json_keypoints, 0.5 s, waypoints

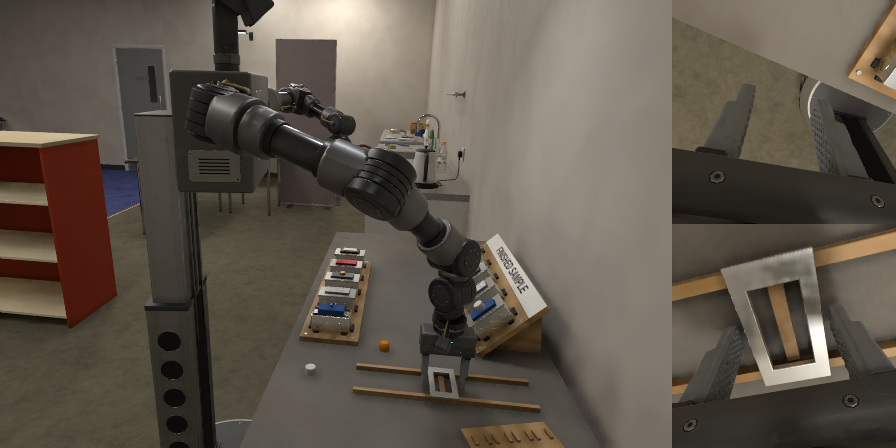R 554 -381 22, 0 0 -100, -99 17 0, 68. L 357 467 205, 0 0 -100, 2 -100 0, 45. Base. Camera 277 -1206 619, 4 96 -29, 100 -4 2
{"right": {"points": [553.9, -380.7, 142.5, 597.4, -388.6, 22.6, 510.6, -373.9, 22.4]}, "left": {"points": [357.3, 466.8, 325.4, 357.6, 434.4, 205.4, 356.6, 499.4, 205.4]}, "base": [0.0, 0.0, 0.000]}

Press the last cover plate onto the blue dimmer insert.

{"right": {"points": [552.9, -380.2, 152.8, 585.7, -385.6, 32.8, 520.4, -375.7, 32.7]}, "left": {"points": [357.1, 467.0, 325.5, 357.4, 434.3, 205.5, 356.4, 499.4, 205.4]}}
